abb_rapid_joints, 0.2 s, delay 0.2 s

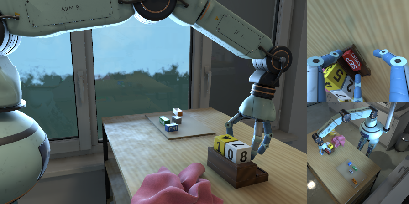R joints 14 67 47 -1 72 48, 591 -164 52, -21 1 -98, 46 -88 -11, 85, tips 0 -50 147, 44 25 147, -44 25 147. Torso joints 285. Base. Camera 98 -677 352, 37 90 -24, 93 -38 0
MoveAbsJ [13.8,66.8,46.5,-0.9,71.8,48.1], vmax, fine, tool0;
g_MoveTo 85.1;
Set_thumb [0.0,-50.3,146.7];
Set_index [43.8,25.1,146.9];
Set_middle [-44.0,25.2,146.8];
Set_torso [285.2];
Set_base [0.0,0.0,0.0];

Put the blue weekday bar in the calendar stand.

MoveAbsJ [12.3,62.0,48.5,-0.3,74.6,51.2], vmax, fine, tool0;
g_MoveTo 84.8;
Set_thumb [0.0,-50.7,146.6];
Set_index [43.8,25.0,146.9];
Set_middle [-43.8,24.7,146.8];
Set_base [-0.2,0.0,0.0];
